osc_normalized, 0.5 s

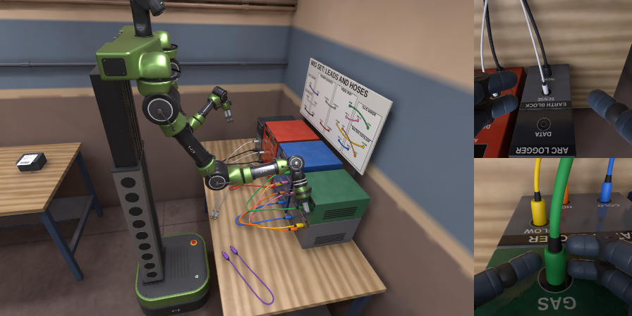R 652 -336 214, 18 1 -98, -4 100 0, 19, tips 0 -17 127, 12 19 130, -12 18 130. L 480 493 292, 34 -7 -94, 20 98 0, 60, tips 0 39 137, 12 -38 138, -12 -38 138. Base. Camera 145 -1079 1061, 20 80 -56, 98 -21 4

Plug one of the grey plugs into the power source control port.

[-0.001, 0.001, 0.019, 0.000, 0.000, 0.000, 0.54, 0.000, -0.009, 0.007, 0.000, 0.000, 0.000, 0.000, 0.000, 0.000, -0.009, -0.054, -0.012, -0.002, 0.002, -0.028, 0.05, 0.000, 0.000, 0.000, 0.000, 0.000, 0.000, 0.000, 0.000, 0.000, 0.000, 0.000, 0.000]
